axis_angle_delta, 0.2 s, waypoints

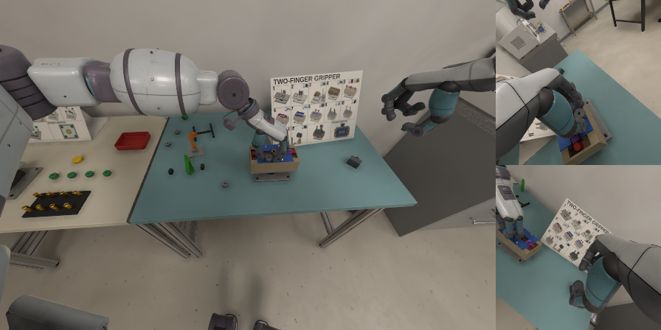R 614 -297 299, 0 0 -100, 90 43 0, 13, tips 24 34 133, 26 82 135, 9 54 93. L 604 15 133, -1 0 -100, -14 99 0, 27, tips 22 -35 153, 34 -82 155, 9 -81 154. Base. Head 11 51. Camera 202 14 562, 62 12 -77, 18 -98 0

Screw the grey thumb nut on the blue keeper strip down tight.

right position: 0.0 0.0 0.0; rotation: -0.89 -0.46 -0.07 0.1; gripper: 1.4; thumb: 0.0 0.0 0.0; index: -0.1 0.1 0.0; middle: 0.0 0.0 0.0
left position: -0.2 -0.1 0.1; rotation: -0.02 -0.04 1.00 16.5; gripper: 2.7; thumb: 0.0 -0.1 0.0; index: 0.0 0.0 0.0; middle: 0.0 0.0 0.0
base: 0.0 0.0 0.0
